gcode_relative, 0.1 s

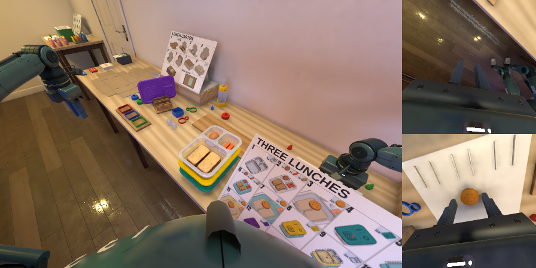R 427 -438 36, 0 0 -100, 66 75 0, 58. L 536 525 220, -1 1 -100, -31 -95 0, 25. Base. Head 6 45. Camera 111 8 577, 71 7 -70, 10 -100 0

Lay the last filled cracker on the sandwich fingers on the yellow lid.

T1 G91 G1 X0.3 Y0.7 Z-4.1
